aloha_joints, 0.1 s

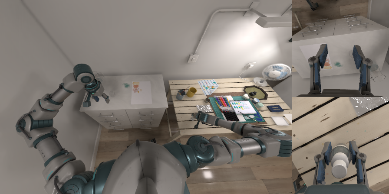R joints 76 103 -124 119 -153 40 -90, 268 -564 817, 37 -27 -89, -60 -80 0, 38. L joints 94 38 -65 109 102 -115 52, 418 160 1185, 0 2 -100, 38 93 2, 55. Torso joints 411. Base. Head -15 58. Camera 61 -19 1700, 51 -14 -85, -26 -97 0
[1.648, 0.670, -1.140, 1.910, 1.775, -2.013, 0.903, 0.57, 1.331, 1.793, -2.156, 2.073, -2.676, 0.702, -1.571, 0.40, 0.411, 0.000, 0.000, 0.000, -0.262, 1.011]

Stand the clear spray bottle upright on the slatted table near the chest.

[1.649, 0.666, -1.141, 1.907, 1.775, -2.014, 0.904, 0.57, 1.330, 1.786, -2.161, 2.067, -2.678, 0.701, -1.566, 0.30, 0.411, 0.000, 0.000, 0.000, -0.259, 1.012]
